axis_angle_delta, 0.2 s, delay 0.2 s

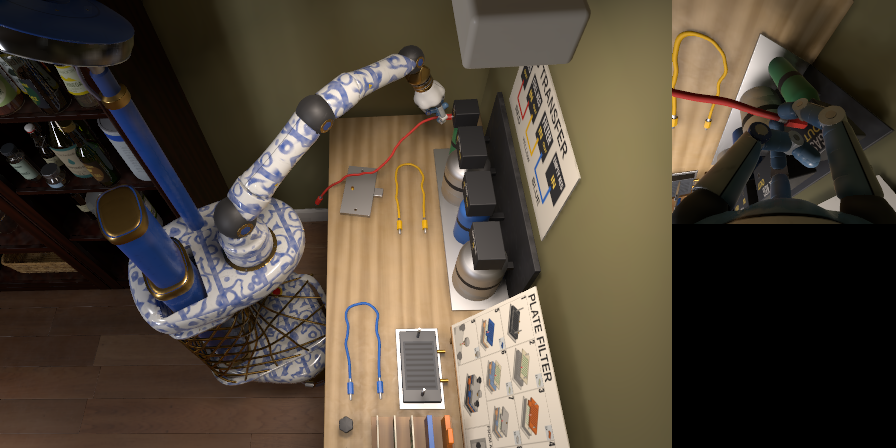R 743 96 984, 37 -18 -91, 82 -40 41, 17, tips 0 28 99, 9 -4 139, -11 -4 140. Base. Camera 88 -752 2154, 15 48 -86, 90 -42 -7

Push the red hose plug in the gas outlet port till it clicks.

position: 1.4 -0.8 -0.1; rotation: -0.26 -0.96 0.08 0.4; gripper: 0.4; thumb: 0.0 -0.1 -0.1; index: -1.1 0.4 -0.4; middle: 1.3 0.5 -0.4
base: 0.0 0.0 0.0
